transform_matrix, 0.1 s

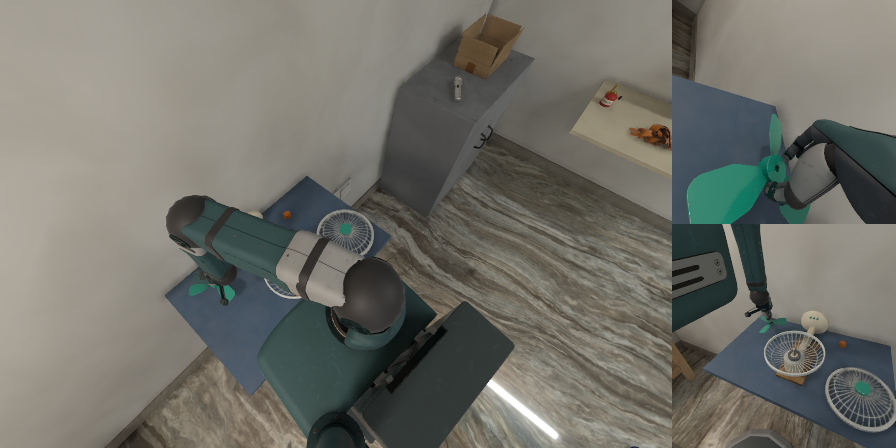R 554 218 78, 19 -19 -96, 73 69 0, 16, tips 15 25 124, 15 69 125, 6 43 64. Base. Camera -9 129 1097, 38 -34 -86, -66 -75 0
matrix: -0.662 0.725 0.190 0.554 0.699 0.689 -0.194 0.218 -0.271 0.004 -0.963 0.078; gripper: 0.016; thumb: 0.015 0.025 0.124; index: 0.015 0.069 0.125; middle: 0.006 0.043 0.064
base: 0.000 0.000 0.000

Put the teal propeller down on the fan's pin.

matrix: -0.637 0.749 0.183 0.536 0.721 0.663 -0.201 0.190 -0.271 0.004 -0.962 0.122; gripper: 0.001; thumb: 0.017 0.042 0.120; index: 0.017 0.052 0.121; middle: 0.006 0.045 0.062
